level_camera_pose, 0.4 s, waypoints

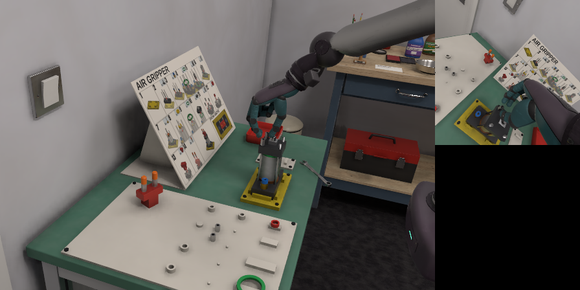R 142 421 905, 2 100 -1, -98 2 20, 14, tips 15 32 125, 24 61 125, 7 61 126, -10 40 66, -22 39 59. Base. Camera 588, 3 46 89, 100 -6 0
R536605476502600499402502520014t500500500i500500500m500500500r500500500l500500500 B500500500

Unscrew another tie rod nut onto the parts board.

R535606476501600500425501566014i500499500
